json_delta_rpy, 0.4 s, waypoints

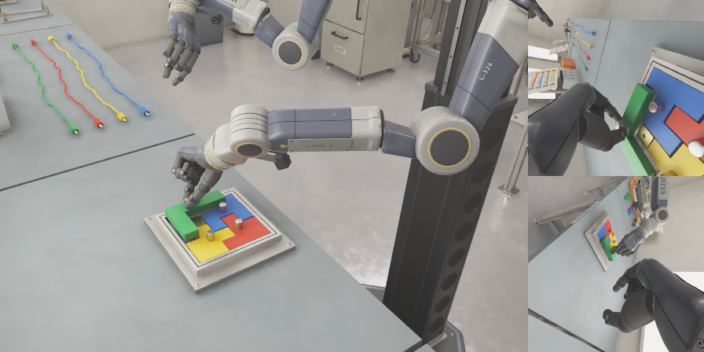R 408 -412 192, 58 2 -81, 1 100 2, 20, tips 15 23 124, 15 71 126, 6 44 74, -10 40 66, -21 39 59. L 516 -129 66, 49 -11 -86, 25 97 2, 4, tips 16 -33 124, 16 -58 125, 7 -45 62, -10 -43 56, -22 -42 51. Base. Camera 828 600 644, -46 -69 -56, -84 55 1

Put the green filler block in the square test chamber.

{"right": {"position": {"x": 0.2, "y": -0.1, "z": -0.1}, "thumb": {"thumb_x": 0.2, "thumb_y": -0.4, "thumb_z": 0.0}, "index": {"index_x": -0.1, "index_y": -0.3, "index_z": -0.1}, "middle": {"middle_x": 0.0, "middle_y": 0.1, "middle_z": 0.3}, "ring": {"ring_x": -0.1, "ring_y": 0.2, "ring_z": -0.3}, "little": {"little_x": -0.3, "little_y": 0.0, "little_z": -0.7}}, "left": {"position": {"x": 0.2, "y": -0.7, "z": -1.3}, "grip": 0.00, "thumb": {"thumb_x": 0.7, "thumb_y": -11.9, "thumb_z": -3.6}, "index": {"index_x": 1.4, "index_y": 10.4, "index_z": -3.8}, "middle": {"middle_x": 0.0, "middle_y": 0.0, "middle_z": -0.2}, "ring": {"ring_x": -0.1, "ring_y": 0.7, "ring_z": 0.1}, "little": {"little_x": 0.5, "little_y": 0.4, "little_z": 0.4}}, "base": {"forward": -0.1, "left": 0.2, "turn_left": 0.0}}
